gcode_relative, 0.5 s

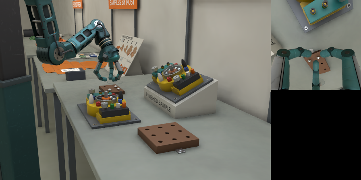R 380 -108 80, 0 -1 -100, 9 100 -1, 27, tips 0 -22 136, 19 11 136, -19 11 136. Base. Camera -704 -847 400, 84 47 -27, 49 -87 0

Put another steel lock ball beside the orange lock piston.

G91 G1 X39.0 Y28.6 Z-53.6 A0.0 B0.2 C4.9 S27.2
